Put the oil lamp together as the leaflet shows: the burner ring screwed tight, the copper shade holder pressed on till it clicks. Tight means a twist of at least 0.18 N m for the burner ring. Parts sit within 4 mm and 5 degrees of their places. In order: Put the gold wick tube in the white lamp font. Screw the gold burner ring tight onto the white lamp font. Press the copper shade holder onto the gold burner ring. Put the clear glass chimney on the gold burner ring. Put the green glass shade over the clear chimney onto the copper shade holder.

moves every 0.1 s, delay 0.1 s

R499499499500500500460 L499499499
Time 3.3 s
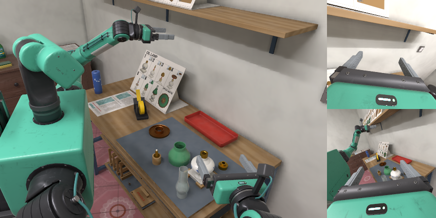C532 R541613373484507598598509515110e506688297 L511575537595511529529500404110e387618553

R497501502499500500460
R495505506498501500460
R490511514496501499470
R485517524494502499500
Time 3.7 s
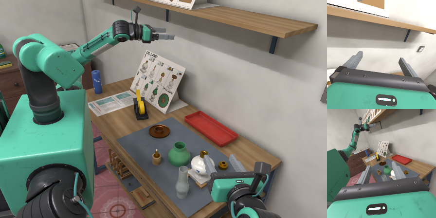C532 R540614375485509598599510514052e506688296 L511575537595511529530500404110e387618553

R480523532492503499500
R477528538491503498500e497506506
R476529540490503498500e499506509
R475530541489504498500e502504511
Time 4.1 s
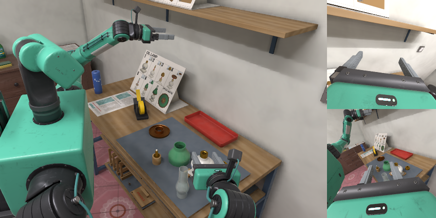C532 R532625390489522597599509509050e505690297 L511575537595511529530500404110e387618553

R475530541489504498500e504502514
R475530541489504498500e507502518
R475529540490503498500e508502523
R475529540490503498500e509503528
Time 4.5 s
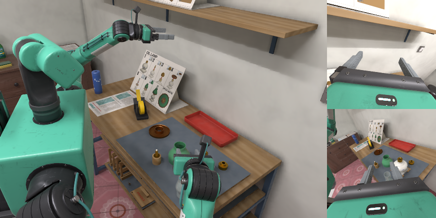C532 R523638408495537593600508502050e506691303 L511575537595511529530500404110e387618553

R475530541489504499500e509503533
R475529540489504499500e508503537
R475529540489504498500e506503540
R476529540489504498500e504503543
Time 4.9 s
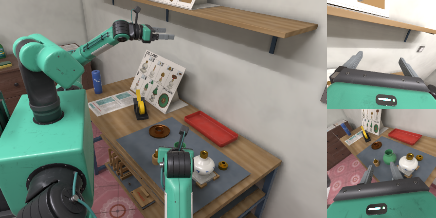C532 R513651426500551586600506496050e510693317 L511575537595511529530500404110e387618553

R475530540489503498500
R475529540489503498500
R476529539490503498500
R479529537491503498500
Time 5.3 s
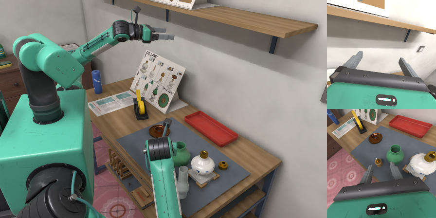C532 R503664444506564576599503490050e511694335 L511575537595511529530500404110e387618553

R483527532492503499500
R488522526495502499500
R493517518497501499500
R497511510
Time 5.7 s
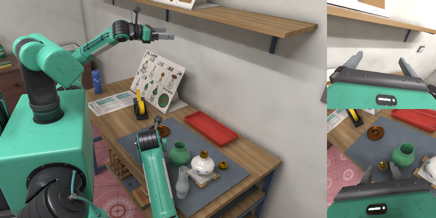C532 R497675458509571569599500486050e509695349 L511575537595511529530500404110e387618553

R499506504
hold
hold
R499499499
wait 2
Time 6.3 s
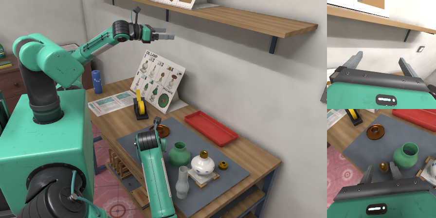C532 R497678460510572569599500486050e508695351 L511575537595511529529500404110e387618553

R499498498
hold
hold
R499500499
R500503501
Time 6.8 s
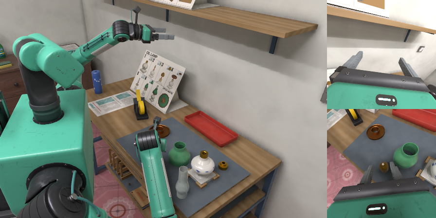C532 R497678460510572569599500486050e508695351 L511575537595511529530500404110e387618553

R501508503
R502515505
R502520507
R502520508e491508498
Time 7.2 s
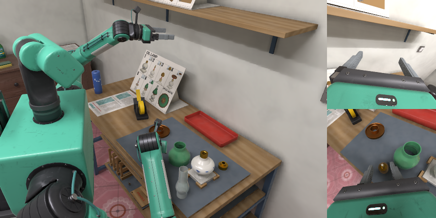C532 R498682462510572569599500486050e507696350 L511575537595511529530500404110e387618553

R501516507
R500511504
R499506502
R499503500
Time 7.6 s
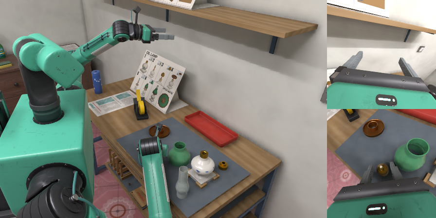C532 R499689465510572569599500486050e504699349 L511575537595511529530500404110e387618553

hold
hold
hold
R500499499500500500460
R500499499500500500460
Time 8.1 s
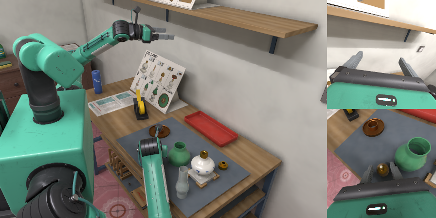C532 R498690465510572569599500486050e504699349 L511575537595511529530500404110e387618553

R499499499500500500460
hold
R499499499
hold
R500496499500501500500
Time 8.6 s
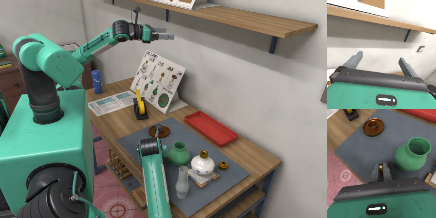C532 R498690465510572569599500486011e504699349 L511575537595511529530500404110e387618553

R500493499
R500486499500502500500
R500479498500504500500
R503474498500505500500
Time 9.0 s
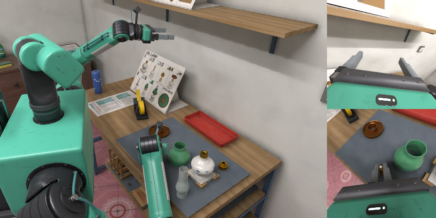C532 R499686465511572568599500484011e504698351 L511575537595511529530500404110e387618553

R508472496500506500500
R517473493500508500500
R528474488500511500500
R535475485500512500500e524479495
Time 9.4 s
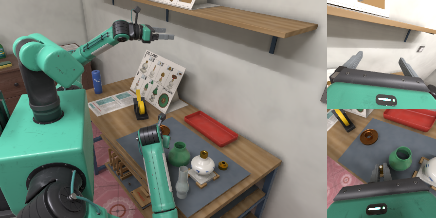C532 R504675463518572567596500473011e508694356 L511575537595511529530500404110e387618553

R537477485500512499500e529474490
R532480486500510499500e529472488
R523486490500507500500e521479490
R513491494500505500500e512488494
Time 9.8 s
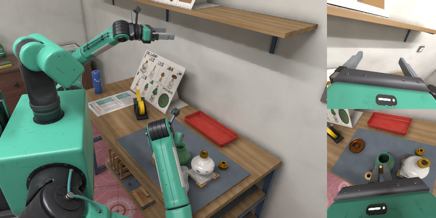C532 R518666457529572563591500459011e518685352 L511575537595511529529500404110e387618553

R505496497
hold
hold
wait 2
R505497497500502500500
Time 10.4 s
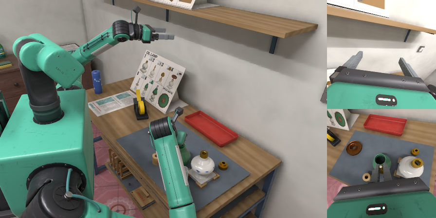C532 R521665456531572562590500456011e521681351 L511575537595511529530500404110e387618553

R512494494500504500500
R522489490500508500500e514483491
R532486486501513500500e519477488
R539484483500515500500e521472485
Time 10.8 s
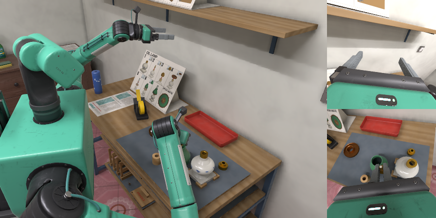C532 R526662454535572560587500450011e524678349 L511575537595511529529500404110e387618553

R541485482500514500500e519472484
R537487484500512499500e513480486
R529492487500508499500
R519497491500504500500
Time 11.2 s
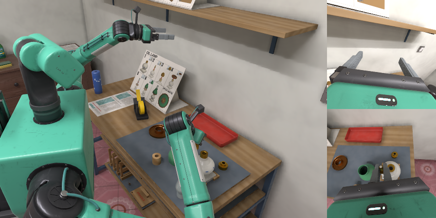C532 R542657447546572552575500434011e531668342 L511575537595511529530500404110e387618553

R510499495
hold
R500499498
hold
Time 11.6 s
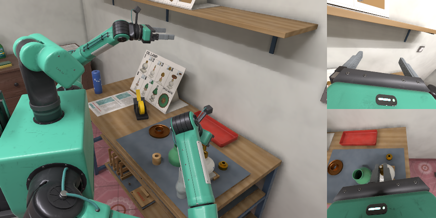C532 R548656445548572550573500431011e532667340 L511575537595511529529500404110e387618553

hold
R500501499
R500504498
R500508498
R499511498
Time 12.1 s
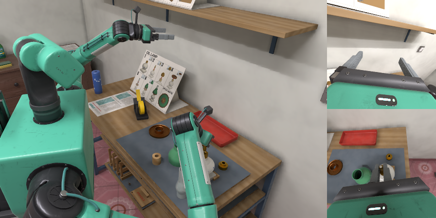C532 R548657444548572550573500431011e531668339 L511575537595511529530500404110e387618553

R499514498
R499514499
R499513499
R499513499
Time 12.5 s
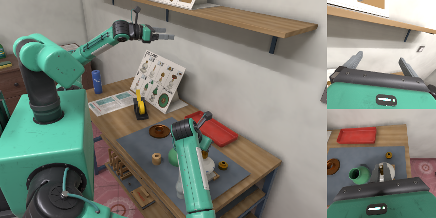C532 R548663444548572550573500431011e530671337 L511575537595511529529500404110e387618553

R499510498
R500506498
hold
R499500499
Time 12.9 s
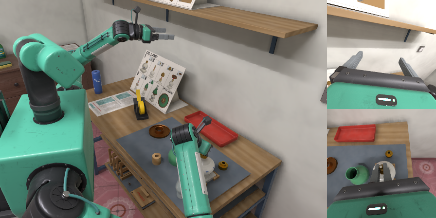C532 R548667444548572550573500431011e528673336 L511575537595511529529500404110e387618553

hold
hold
R499500499500500500526 L502503495500500501465
R499499499 L505509491499500503500
R497496496 L511519485497499507500
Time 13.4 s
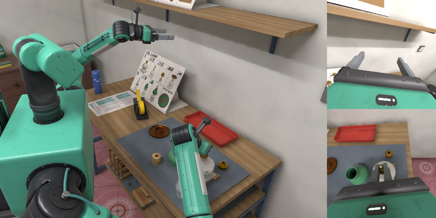C532 R548668444548572550572500431024e528673336 L512576536595512529530500404089e387618553

R495492493 L516528479496498510500
R495488485500501500500 L521536473494498512500
R496485478500503500500 L523540470494498514500
R501486468500505500500 L524542468494498515500
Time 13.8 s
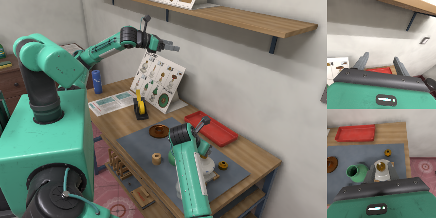C532 R547664440548572550572500430037e529672334 L519589527591528530532498405075e398618556

R508491460500508500500 L524542469494498515500
R516497453501510500500 L524542469493498515500
R520501449500511500500 L523542469493498515500e551501497
R523503447500512500500 L523542468494498514500e551501494
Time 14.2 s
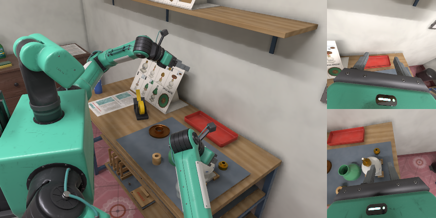C532 R551661423554572544563500422037e528672323 L530608514581551529535496406075e420618557

R523503448500512499500 L523540469494498514500e550503492
R523504447500512499500 L523542468493498515500
R523503447500512500500 L522541469493498515500
R523504447500512500500 L522541469494498514500
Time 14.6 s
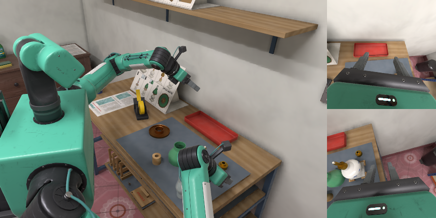C532 R560663400562571534548500412037e523671304 L540626501567569525539496408075e442619553

R523503448500512499500 L522541469494498514500
R520503453500511499500 L522541468493499514500
R517502460500509500500 L522541468493498515500
R512502471500507500500 L522541469494498514500
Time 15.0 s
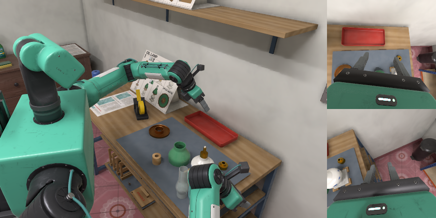C532 R569665379567571523533500406037e516670288 L549644488550584519542496409075e460624545

R507501482500505500500 L522540469494498514500
R503500491 L522540469493498514500
R500499497 L522540469493498514500
L521539470493499514500e533513469
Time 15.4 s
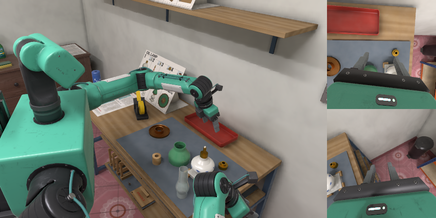C532 R572665372568571520528500404037e513668282 L559662474530595512546497411075e477631534

L521539470493499514500
L521537471494498512500
L519537472495498511500
L514533479496499509500
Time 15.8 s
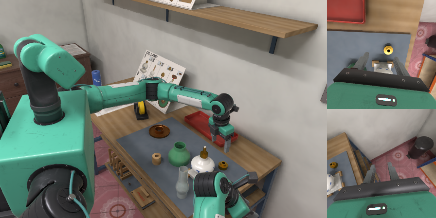C532 R572665372568571520528500404037e513669282 L568679461509599504548499412075e490637520

L510528485496499507500
L505520492
L501512497499500501500
L499505500
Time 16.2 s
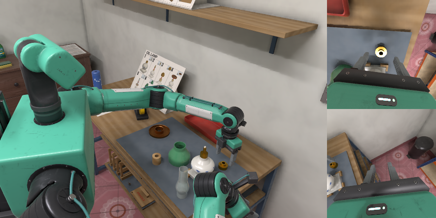C532 R572665372568571520528500404037e513669282 L572690455500600500549500413075e496642510

hold
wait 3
R499499501 L499498500
R499499502 L498498500
L498498501
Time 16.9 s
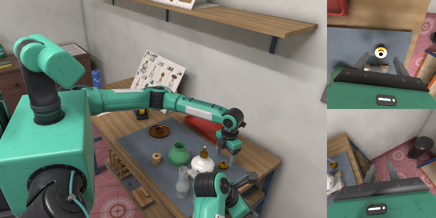C532 R572665372568571520528500404037e513669282 L572691455500600500549500413075e496643509

hold
hold
hold
L499503500
L499507500
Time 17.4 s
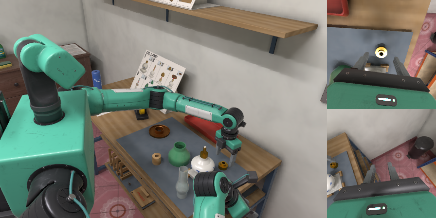C532 R572665373568571520528500404037e513669282 L572691456500600500549500413075e496643510

L498513501
L498517502
L498517502
L498515501
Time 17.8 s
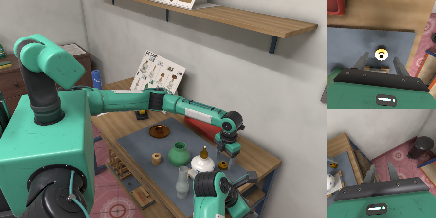C532 R572665373568571520528500404037e513669282 L572696456500600500549500413075e495646509

L499509500
L499505500
hold
hold
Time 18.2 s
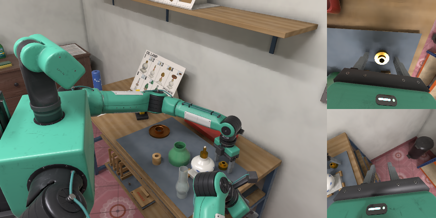C532 R572665373568571520528500404037e513669282 L572701456500600500549500413075e495648509

hold
L499499500500500500460
L499499500500500500460
L499499500500500500461
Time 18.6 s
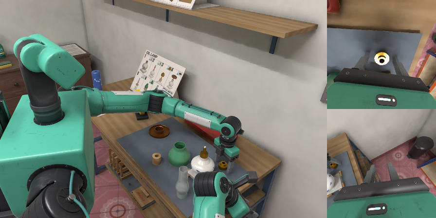C532 R572665373568571520528500404037e513669282 L572702456500600500549500413060e495648509

hold
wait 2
L499497501500499500500
L499493501500497500500
L498485500500493499500
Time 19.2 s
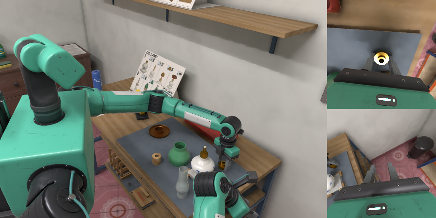C532 R572665373568571520528500404037e513669282 L572701456499600500550500413041e495648509

L496477498500489499500
L494471497500487500500e502487502
L492469496500485501500
L492473496500487500500
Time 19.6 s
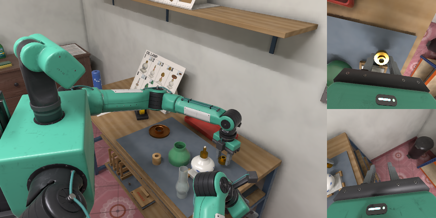C532 R572665373568571520528500404037e513669282 L570691455500600500564500423041e495645510

L493480497500491500500
L496488499500494500500
hold
hold
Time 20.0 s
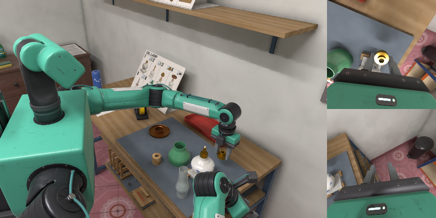C532 R572665373568571520528500404037e513668282 L568684454500600500573500432041e495642511

hold
L497496500500498500500
L496492499500495500500
L495487498500492500500
L493483497500489500500
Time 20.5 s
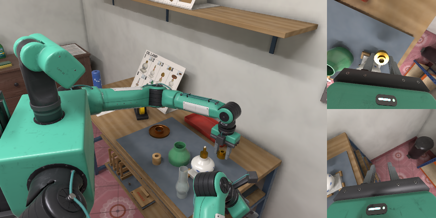C532 R572665373568571520528500404037e513668282 L568683454500600500575500434041e495641511

L491478496500485500500
L490475495500483500500
L489475495500482500500e502485502
L488476495500482500500e501477505
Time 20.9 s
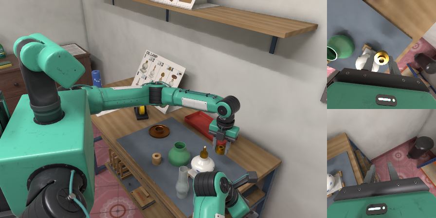C532 R572665373568571520528500404037e513668282 L565675452500600500587500451041e495639512

L487476494500482500500e501473505
L486476493500482500500e500473505
L484478493500482500500e499477504
Re500500501 L483480492500482501500e498478504
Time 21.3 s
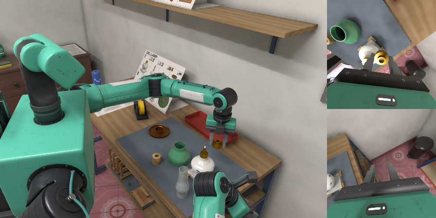C532 R572665373568571520528500404037e513669282 L560665450500600500597500476041e495628515

L481485491500484501500e498483504
L479490490500486500500e498495502
L480493490500489500500e498499503
L482496492500493500500
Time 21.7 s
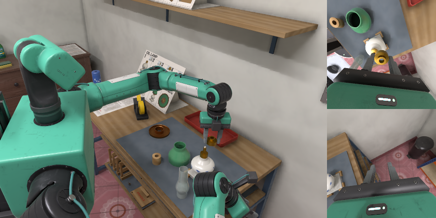C532 R572665373568571520528500404037e513669283 L552659446500600500600500500041e494622517

L486499494
L491500496499499500500
hold
L498499500
